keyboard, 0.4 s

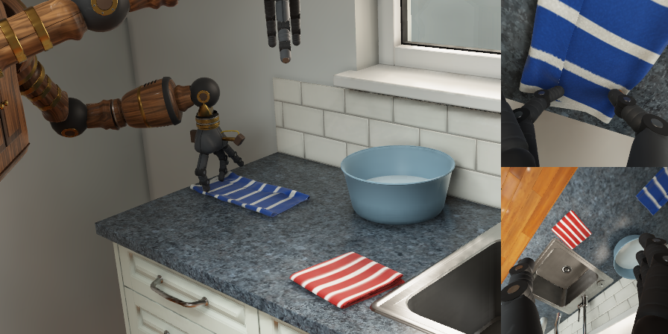R 42 272 1403, 0 100 0, 3 0 100, 126, tips 0 -75 145, 23 74 147, 0 74 147, -23 74 147. L -147 699 1877, 1 100 2, -48 2 -88, 56, tips 0 40 145, 23 -103 129, 0 -34 147, -23 -102 129. Camera 718, -3 34 94, 100 8 0

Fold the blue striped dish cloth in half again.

L> d2 r1 w5 z4 thumb 0 -4 1
